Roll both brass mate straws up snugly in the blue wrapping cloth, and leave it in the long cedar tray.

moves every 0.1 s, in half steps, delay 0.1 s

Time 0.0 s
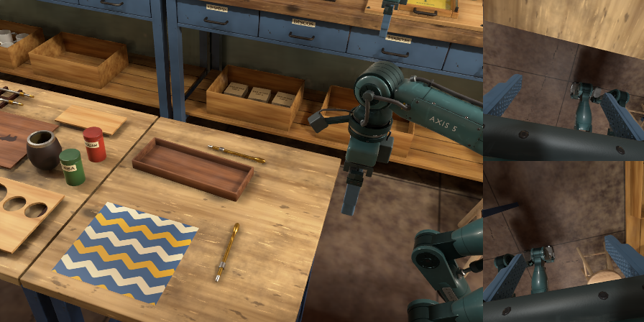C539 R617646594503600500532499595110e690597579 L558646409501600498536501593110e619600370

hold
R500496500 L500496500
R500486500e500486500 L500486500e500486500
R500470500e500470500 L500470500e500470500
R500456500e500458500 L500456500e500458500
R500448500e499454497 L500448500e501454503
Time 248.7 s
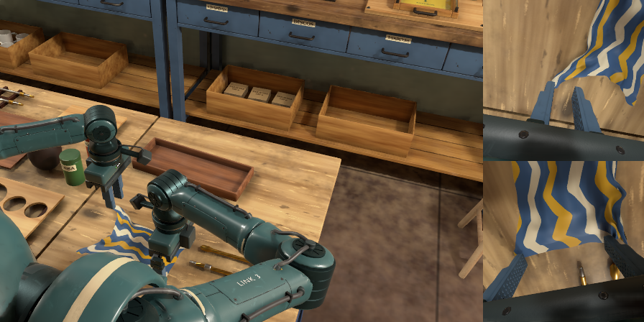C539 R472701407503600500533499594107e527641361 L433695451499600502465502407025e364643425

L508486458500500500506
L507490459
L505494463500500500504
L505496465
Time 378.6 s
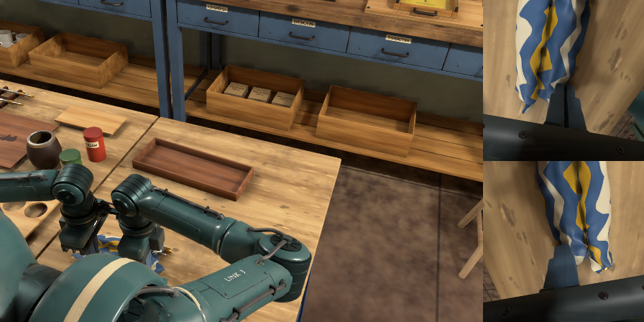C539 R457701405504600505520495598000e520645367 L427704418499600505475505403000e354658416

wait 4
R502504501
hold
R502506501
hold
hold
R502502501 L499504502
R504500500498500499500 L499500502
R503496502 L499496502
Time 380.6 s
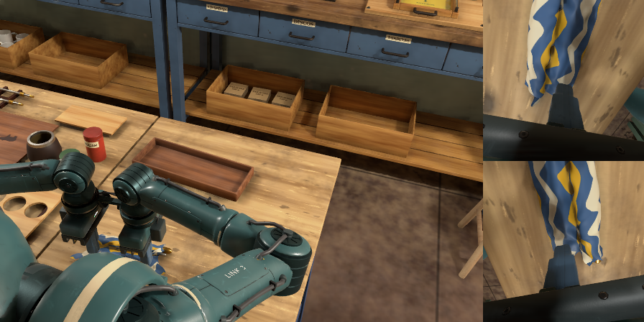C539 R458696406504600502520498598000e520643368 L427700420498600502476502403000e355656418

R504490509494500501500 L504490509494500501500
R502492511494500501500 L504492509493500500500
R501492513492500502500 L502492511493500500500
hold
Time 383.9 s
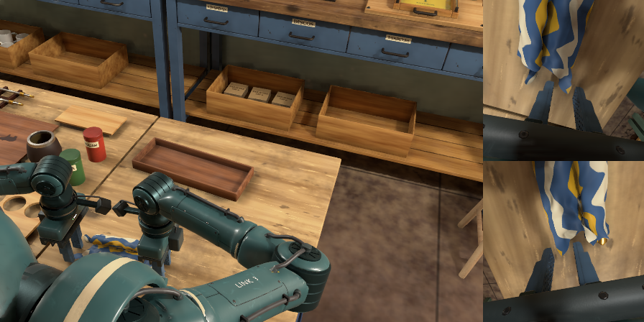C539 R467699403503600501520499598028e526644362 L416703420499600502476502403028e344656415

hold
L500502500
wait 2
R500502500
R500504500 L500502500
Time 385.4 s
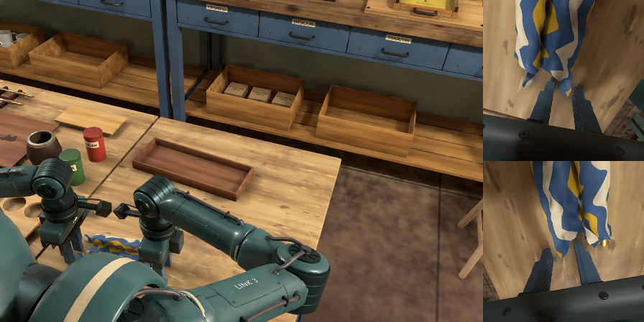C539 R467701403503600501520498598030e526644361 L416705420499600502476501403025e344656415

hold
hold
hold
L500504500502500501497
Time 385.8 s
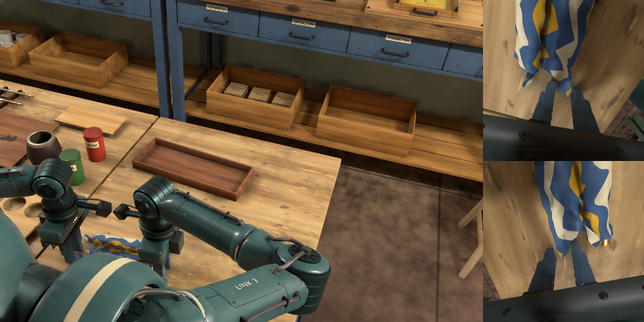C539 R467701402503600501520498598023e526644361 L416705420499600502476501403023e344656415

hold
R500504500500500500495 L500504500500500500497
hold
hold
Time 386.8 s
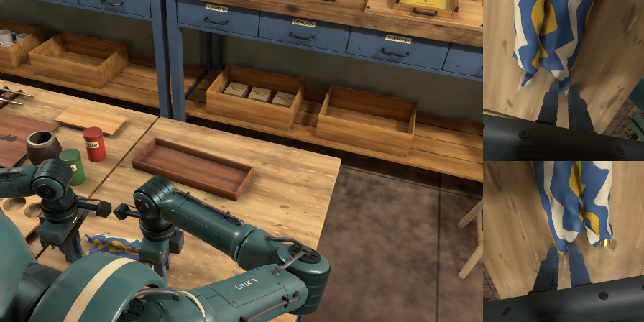C539 R467701402503600501520499598015e526644361 L416705419499600502476501403014e344656415

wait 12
L501502503
hold
L501504503
hold
hold
R500506500
hold
R500504500
hold
R500504500500500500497 L501504503500500500497
hold
hold
hold
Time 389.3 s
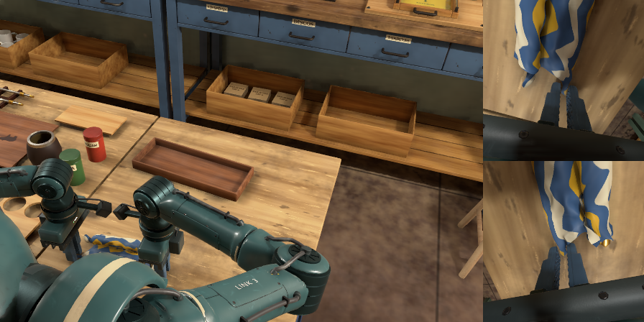C539 R467701402503600501520499598012e526644361 L416705420499600502476501403010e344656415

R500504500500500500497 L500504500502500501497
hold
L500504500500500500505
hold
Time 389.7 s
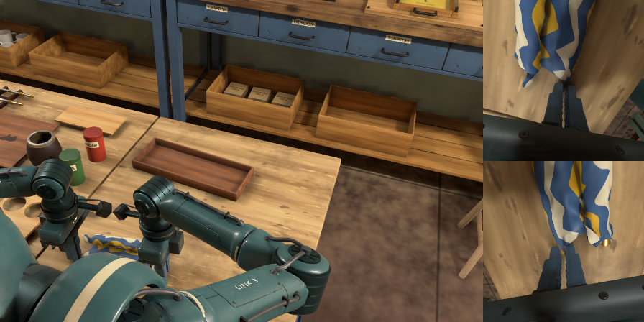C539 R467701402503600501520498598008e526644361 L416705420498600502476502403005e344656415

hold
hold
R502504501500500500497 L500504500500500500497
hold
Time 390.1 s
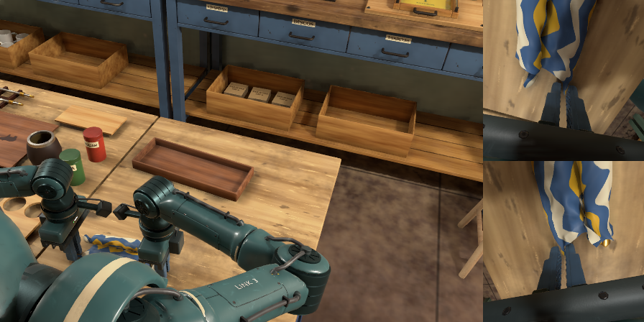C539 R467701402503600501520499598008e526644361 L416705420499600502476502403010e344656415

L501504503
R500504500500500500507 L501504503500500500505
hold
hold
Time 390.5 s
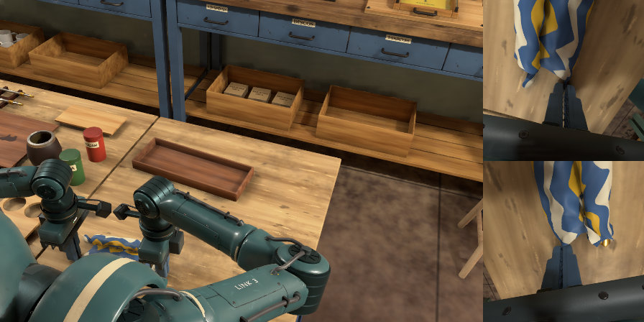C539 R467701402503600501520498598002e526644361 L416705420499600502476502403007e344656415

L500502500500500500497
L500504500
hold
L500504500500500500507
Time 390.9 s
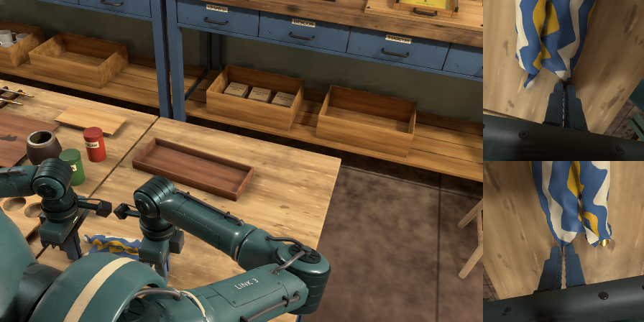C539 R467701403503600501520498598007e526644361 L416705420499600502475501403002e344656415

hold
R499506497
hold
R499504497 L500502500
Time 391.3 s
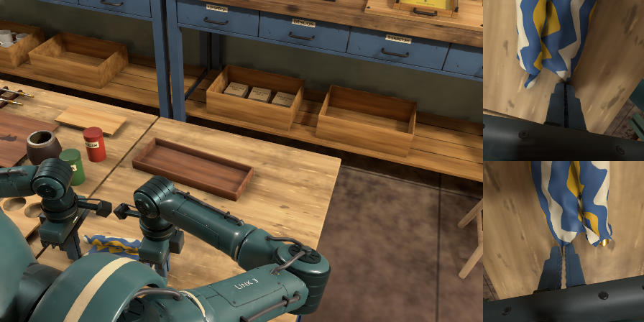C539 R467701403503600502520498598007e526644361 L416705420499600502475501403002e344656415

hold
L499504497
R499504497500500500503
R499504497500500500503 L499504497500500500500
R499504497498500499497 L499504497500500500497
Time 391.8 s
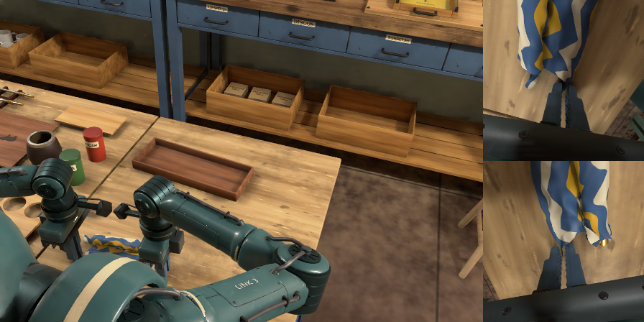C539 R467701403503600502520498598010e526644361 L416705420499600502476502403007e344656415

hold
R501504503500500500497 L501504503500500500497
hold
hold
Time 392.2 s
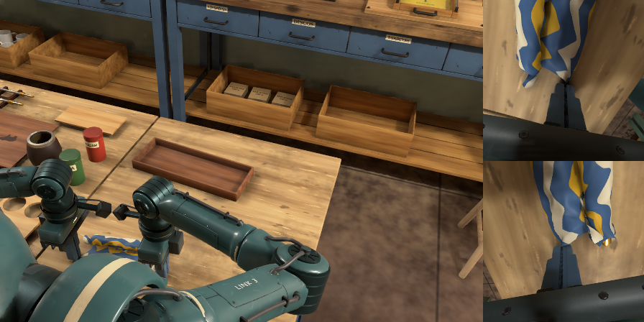C539 R467701402503600501520499598001e526644361 L416705419499600502475501403002e344656415

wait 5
R501502503
hold
R501504503
hold
hold
R501500503 L501500503
R501496503 L501496503
R501492503502500501500 L502492504500498500500
R501488498 L501488503
R503488499 L501488503
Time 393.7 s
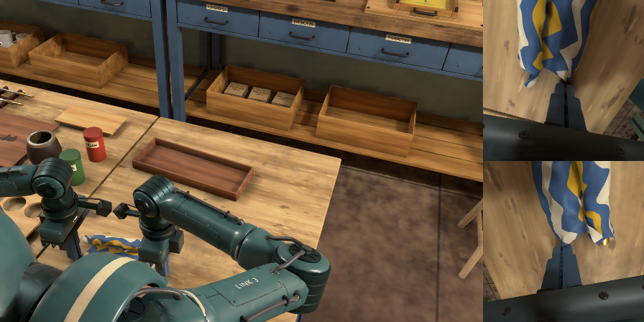C539 R467700402503600501520498598001e526644361 L416704420499600502476501403002e344656415

R503488502 L498488503
R504488505 L500488504
R505488503 L498488506
R507488504 L500488507
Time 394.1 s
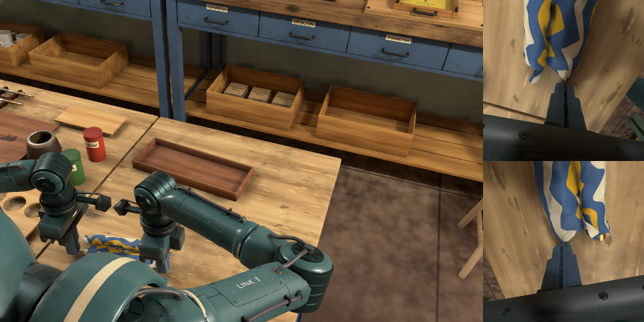C539 R468698402503600502519498598001e527643361 L416701421499600502476501403002e344655416

R506490506 L500488507
R506490506 L500488507
R506490506 L500488507
R507490507 L499490509
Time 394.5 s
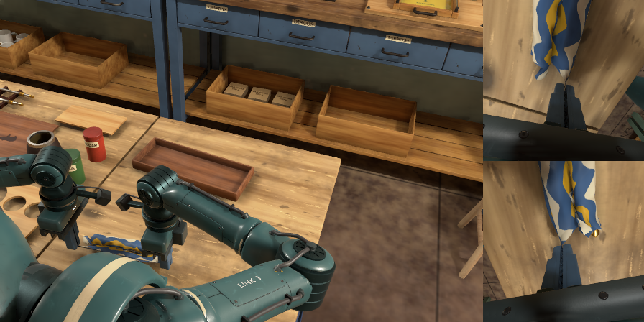C539 R469695404503600501520498598001e527642361 L416699422499600502476501403002e344654416

R506490509 L498490511
R505490510 L500490512
R505490510 L500492512
R505494508 L500496507
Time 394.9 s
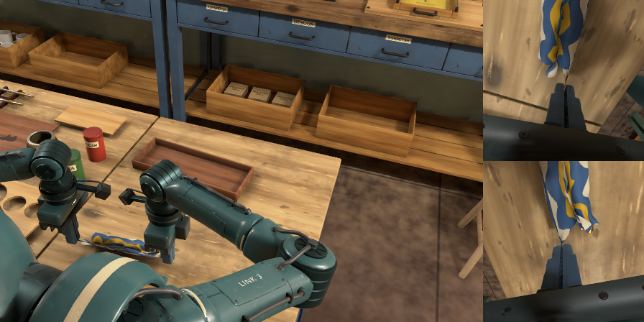C539 R470693405503600501520498598001e527641362 L416697424499600502476501403002e344653417

hold
R500500500 L500500500
hold
hold
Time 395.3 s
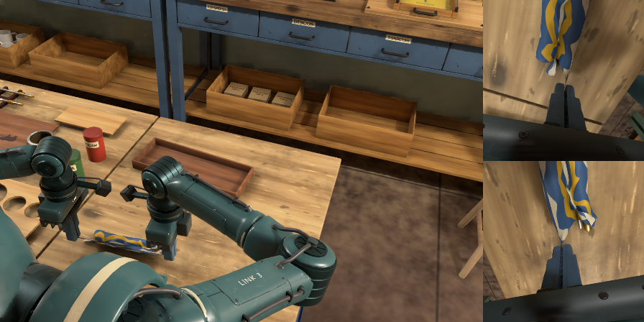C539 R471692406503600501520498598001e527640362 L416696425499600502476501403002e344652417

hold
hold
hold
R502500504494502501500 L501500503497500501500
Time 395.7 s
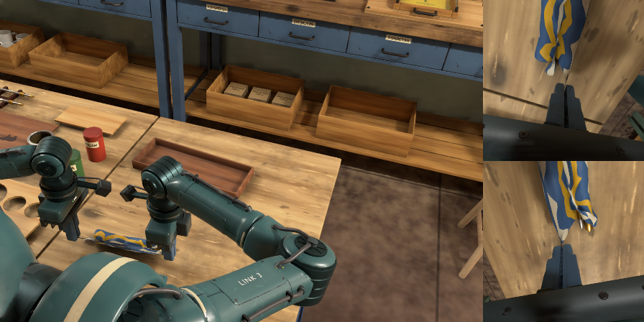C539 R471692406503600501520498598001e527640362 L416696425499600502476501403002e344652417

R502498508492502502500 L501498506493500503500
R502496511490500501500 L502498508492502502500
R504498509492500502500 L502498508492502502500
R502498508492500502500 L500498507492500502500
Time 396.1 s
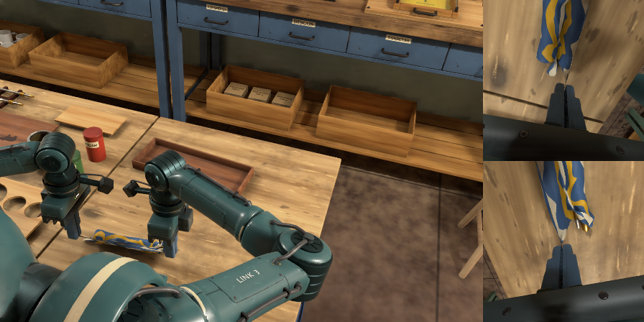C539 R471691408502600496520504598001e526640364 L416696426497600497475497403002e345652418

R502498508492500502500 L501498506489500502500
R502498508490500501500 L503500507489500502500
R504498509489500502500 L502500508489500502500e508492505
R504498509489500502500 L502500508492500502500e505488508
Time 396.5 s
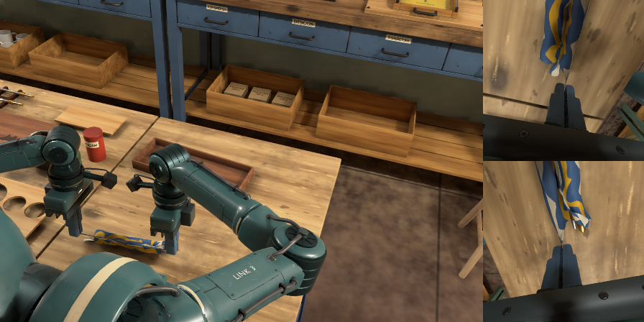C539 R472691410501599489520511597001e524639366 L417696428496599490476489404002e347652419

R502498508489500502500 L500500507490500501500e506488509
R502500508489500502500 L501500506489500502500e507490507
R504500509489500502500 L500500507489500502500e510490506
R505500508489500502500 L500500507489500502500e510490506
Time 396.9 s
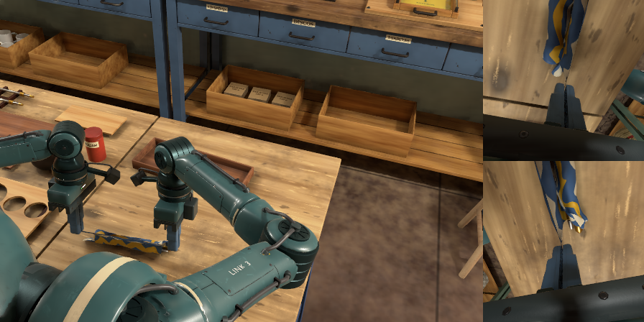C539 R472690412499598481520519596001e521639369 L417696429494598482476481405002e349649420

R503502507489500502500 L500500507489500502500e509488508
R502502508489500502500 L502500508489500502500e511484509
R500502507487500501500 L503502507486500503500e512484510
R500500507486500503500 L503502507486500503500e514488509
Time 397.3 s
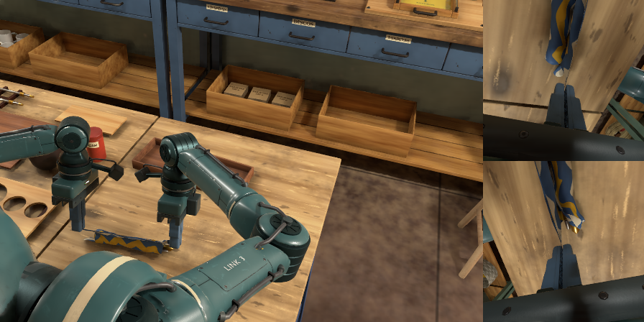C539 R473690414497596473519527594001e518639371 L417696430492596474476473407002e351647422

R502502508486500503500 L501502506487500501500
R502502508488500504500 L500500507489500502500
R502502508489500502500 L500502507486500503500e515490507
R503502507487500501500 L503502507486500503500e517484511
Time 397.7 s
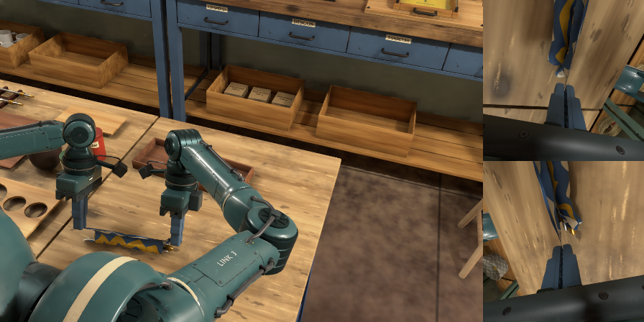C539 R473690416494593464519537591001e514639374 L417696432491593465477464410002e353645423

R502502508486500503500 L503502507486500503500e516488508
R502504508486500503500 L500502507488498504500
R501502506 L500502504492500502500
hold
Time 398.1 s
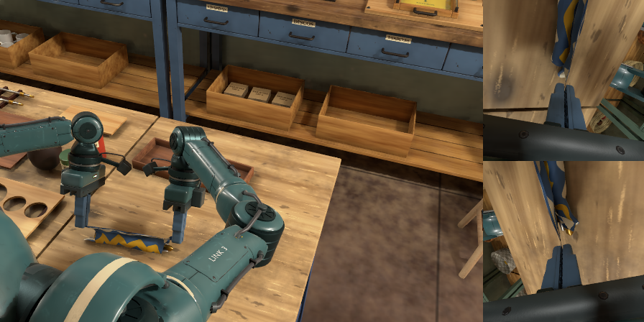C539 R474690418492589455518545587001e509639378 L417697433489589456478455413002e357643425

L500500500500500500500
hold
L500500500
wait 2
R502500501
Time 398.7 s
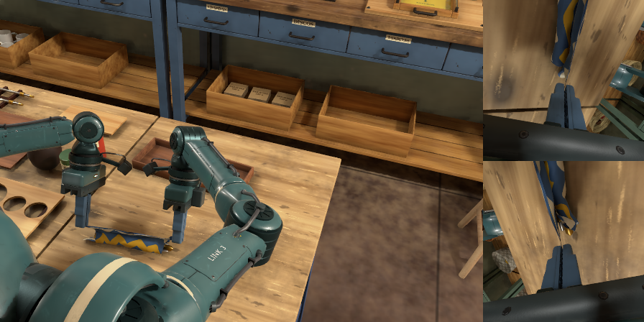C539 R474690418493589455518545587001e509639378 L418697433489589456478455414002e358643425

R501502506498500499500 L500502507
R504504509 L500504512
R502506511 L501506513
R504506509 L501506510
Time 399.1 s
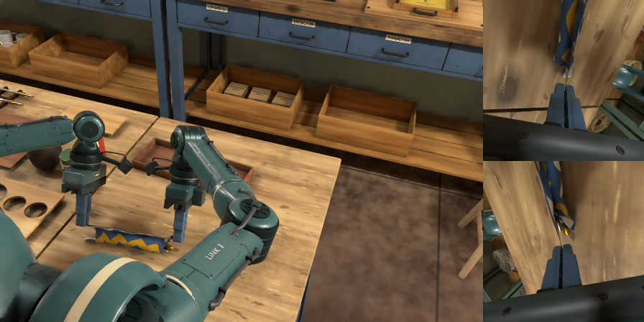C539 R474691420493589455518546587001e507639379 L417697435489589456478455414002e358643425

R504508509 L502506508
R504508509 L502508508
R502508508 L502508508
R502508508 L502508508
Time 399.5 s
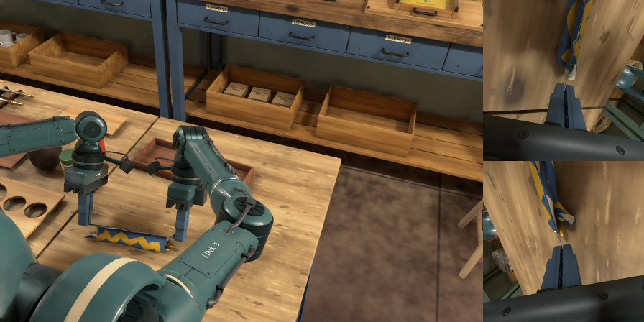C539 R475692422493589455518546587001e505639380 L418699436489589456478455414002e360643425

R501510506503500499500 L501510506503500499500
R502512504506498499500 L501512506506500499500
R502514504508498498500 L501514506508500498500
R502512504508500498500 L501512506508500498500
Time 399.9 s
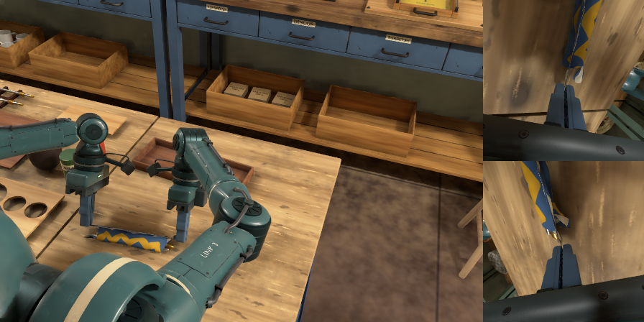C539 R475695423494590457518543588001e504639380 L418701438489590458478457413002e360644425

R501508503 L500508504506500499500
R500504500503500499500
L500502500
R500500500
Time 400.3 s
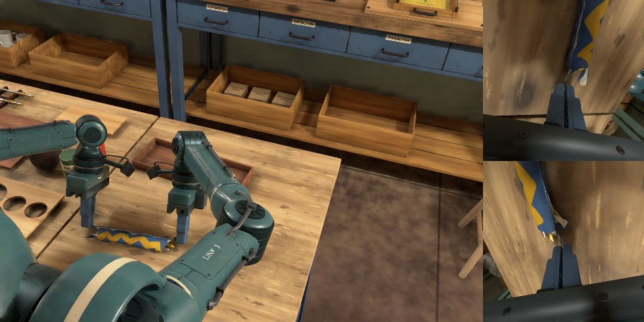C539 R475696423495592460518540590001e506640379 L418702439490592461477460411002e359644425

hold
hold
hold
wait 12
R502502501507500500500 L500502500507500500500
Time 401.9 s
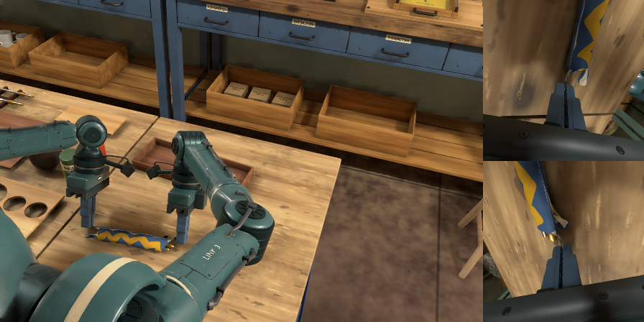C539 R475696423495592460518540590001e506640379 L418702438490592461477460411002e359644424

R502502501515500498500 L498504499514500497500
R503504499518500497500 L498504499519500496500
R503504499518500497500e531496482 L498504499519500496500
R502504501518502497500 L500504500519500496500
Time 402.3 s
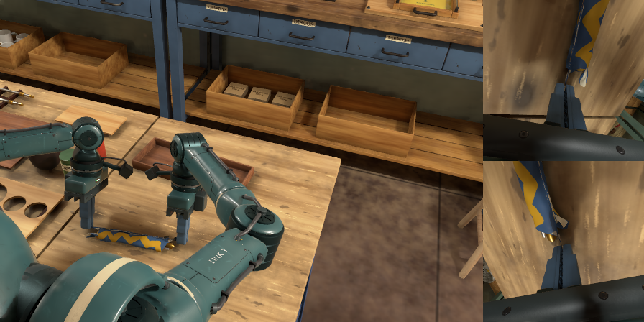C539 R476697423496595469519532593001e510640377 L418703438492595470477468408002e356644424

R502504501519500496500 L500504500519500496500
R501506498519500496500 L498504499519500496500
R502504497519500496500 L497504498519500496500
R502504494519500496500 L498504496519500496500
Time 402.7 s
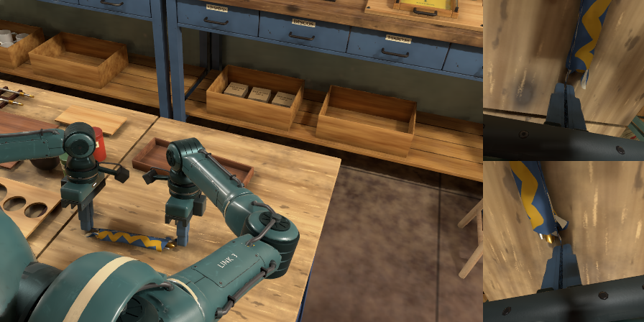C539 R476699422498598482519518596001e516640373 L418704438494598483476482405002e352644423

R502502494518500495500 L499502494517500496500
R499502494514500497500 L499502494514500497500
R499500494510500499500 L497502493511500498500
R500500493508500498500 L497502493508500498500
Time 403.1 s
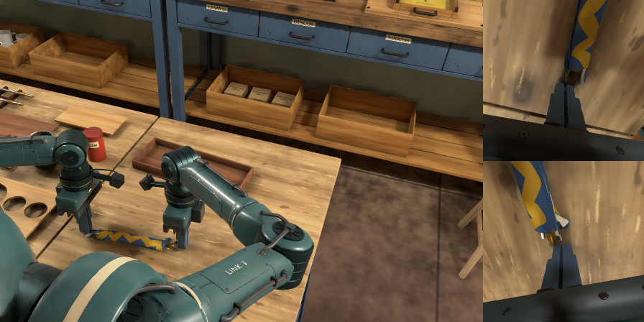C539 R476700420501600494520505598001e520641369 L418704438497600495476495403002e348644423

R498500492506500499500 L498502492506500499500
R498502492504500498500 L500500493504500500500
R498502492504500498500 L500500493504500500500
R498502492 L497500493
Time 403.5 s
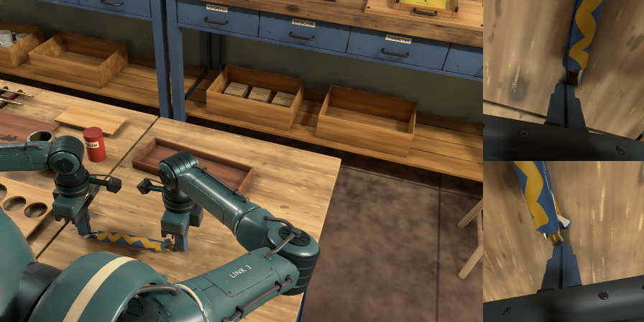C539 R475700419502600499520501598001e522641367 L418704436498600500476500403002e346645422

R497502493503500499500 L495502492
R498500496 L499500494501500498500
R499500497 L499500497
hold
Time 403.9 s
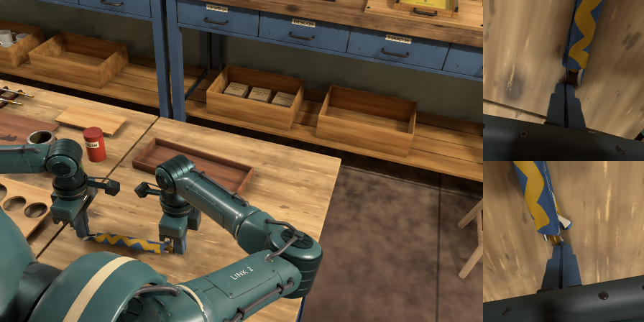C539 R475700417503600501520499598001e523641366 L417704435499600502476501403001e345645422

hold
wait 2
R500500496 L499500497
R500500493 L499500494
R501500491 L497500493
